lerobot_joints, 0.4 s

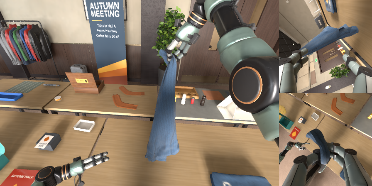R joints 109 -7 15 25 -105 71, 695 -67 1534, 22 40 -89, 61 -77 -19, 0, tips 0 -6 143, 12 8 144, -12 9 145. L joints -7 30 88 121 -60 -129, 499 216 1101, 51 -86 -5, 43 30 -85, 91, tips 0 55 146, 12 -54 147, -12 -54 147. Torso joints 916. Base. Head 6 32. Camera 144 10 1700, 85 8 -53, 10 -100 0
{"right_j1.pos": 108.5, "right_j2.pos": -7.0, "right_j3.pos": 15.3, "right_j4.pos": 24.7, "right_j5.pos": -105.3, "right_j6.pos": 71.1, "right_grip.pos": 0, "right_thumb_x.pos": 0.0, "right_thumb_y.pos": -6.1, "right_thumb_z.pos": 142.5, "right_index_x.pos": 11.5, "right_index_y.pos": 7.6, "right_index_z.pos": 144.2, "right_middle_x.pos": -11.5, "right_middle_y.pos": 8.6, "right_middle_z.pos": 144.9, "left_j1.pos": -6.7, "left_j2.pos": 29.6, "left_j3.pos": 88.4, "left_j4.pos": 121.2, "left_j5.pos": -59.8, "left_j6.pos": -129.4, "left_grip.pos": 72, "left_thumb_x.pos": 0.0, "left_thumb_y.pos": 54.9, "left_thumb_z.pos": 146.0, "left_index_x.pos": 11.5, "left_index_y.pos": -53.6, "left_index_z.pos": 147.0, "left_middle_x.pos": -11.5, "left_middle_y.pos": -53.6, "left_middle_z.pos": 147.0, "t1.pos": 915.6, "forward.pos": 0.0, "left.pos": 0.0, "turn_left.pos": 0.0, "pan.pos": 5.7, "tilt.pos": 31.6}

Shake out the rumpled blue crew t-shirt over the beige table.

{"right_j1.pos": 108.7, "right_j2.pos": -7.1, "right_j3.pos": 14.9, "right_j4.pos": 24.4, "right_j5.pos": -105.2, "right_j6.pos": 87.7, "right_grip.pos": 0, "right_thumb_x.pos": 0.0, "right_thumb_y.pos": 12.4, "right_thumb_z.pos": 131.5, "right_index_x.pos": 11.5, "right_index_y.pos": -7.6, "right_index_z.pos": 136.9, "right_middle_x.pos": -11.5, "right_middle_y.pos": -6.5, "right_middle_z.pos": 137.1, "left_j1.pos": -6.8, "left_j2.pos": 29.7, "left_j3.pos": 88.4, "left_j4.pos": 121.3, "left_j5.pos": -59.8, "left_j6.pos": -129.5, "left_grip.pos": 73, "left_thumb_x.pos": 0.0, "left_thumb_y.pos": 54.8, "left_thumb_z.pos": 146.0, "left_index_x.pos": 11.5, "left_index_y.pos": -53.5, "left_index_z.pos": 147.0, "left_middle_x.pos": -11.5, "left_middle_y.pos": -53.5, "left_middle_z.pos": 146.9, "t1.pos": 915.5, "forward.pos": 0.0, "left.pos": 0.0, "turn_left.pos": 0.0, "pan.pos": 5.7, "tilt.pos": 31.6}
